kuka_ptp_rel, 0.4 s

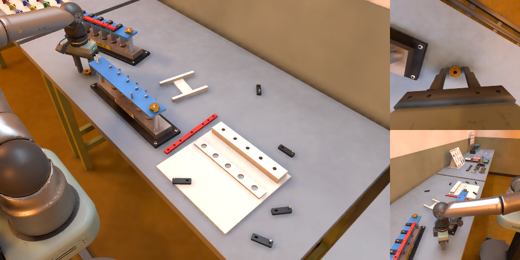R joints -90 75 -74 80 72 77 164, 415 488 18, 0 0 -100, -50 87 0, 46. Torso joints 529. Camera 24 -570 782, 46 52 -72, 75 -66 -1

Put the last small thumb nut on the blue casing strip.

PTP_REL {A1 0.02, A2 0.06, A3 0.05, A4 -0.09, A5 0.02, A6 -0.04, A7 0.07}
GRIP(6.1)
